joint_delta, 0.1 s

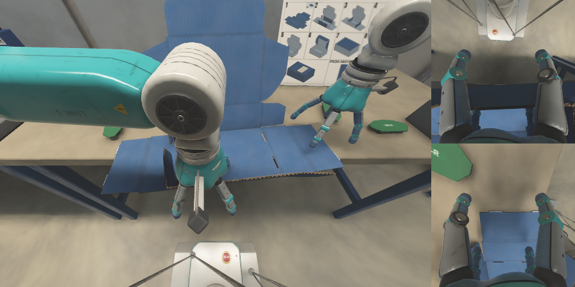R joints 64 57 -88 98 76 -64 -84, 434 -283 840, 0 -1 -100, -78 62 0, 126, tips 0 -72 124, 73 0 123, 0 73 123, -73 0 123. L joints 51 18 -79 106 -129 90 -127, 278 24 819, 0 0 -100, -74 67 0, 126, tips 0 73 123, 73 0 123, 0 -73 123, -73 0 123. Torso joints 518. Base. Head 0 50. Camera 153 0 1107, 64 0 -77, 0 -100 0

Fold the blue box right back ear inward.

R500498503486507499496499t500500500i499500500m500499500r500500500 L506503505488508494487500t500500500i501500500m500500500r500500500 B500500500
